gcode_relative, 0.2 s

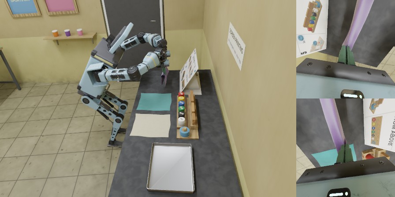R 629 -109 168, 14 -1 -99, 99 0 14, 2. L 631 83 170, 13 0 -99, -99 0 -13, 2. Base. Camera 759 -1808 1112, -14 80 -58, 99 12 -9

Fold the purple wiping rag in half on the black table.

T1 G91 G1 X0.0 Y0.0 Z0.0 A0.0 B0.0 C0.0 S3.8
T2 G91 G1 X0.0 Y0.0 Z0.0 A0.0 B0.0 C0.0 S0.3
